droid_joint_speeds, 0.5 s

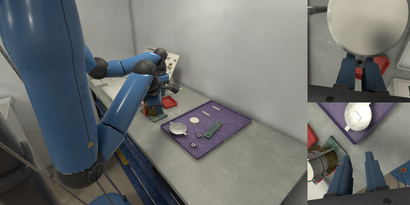R joints -20 -15 131 0 -92 -115, 398 -100 189, 39 14 -91, -63 -67 -38, 24. L joints -15 28 68 0 -97 7, 587 84 121, -1 0 -100, 13 99 0, 16. Torso joints 842. Base. Camera -2 -529 580, 56 65 -52, 73 -68 -6

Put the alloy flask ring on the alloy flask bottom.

[0.00, 0.00, 0.00, 0.00, 0.00, 0.00, 0.75, 0.00, 0.00, -0.06, 0.00, 0.07, 0.00, 1.00, 0.000, 0.000, 0.000, 0.000]
